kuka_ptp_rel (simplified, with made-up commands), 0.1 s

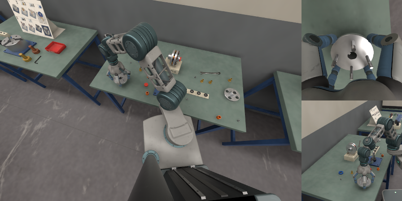R joints -12 -35 34 93 0 53 -42, 510 352 41, 0 0 -100, 0 100 0, 105, tips 0 -61 157, 63 0 158, 0 63 157, -62 0 157. Torso joints 585. Base. Camera 0 158 684, 42 -4 -91, -9 -100 0

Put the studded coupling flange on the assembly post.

PTP_REL {A1 0.06, A2 0.02, A3 -0.75, A4 0.08, A5 -0.04, A6 0.64, A7 0.19}
GRIP(90.1)
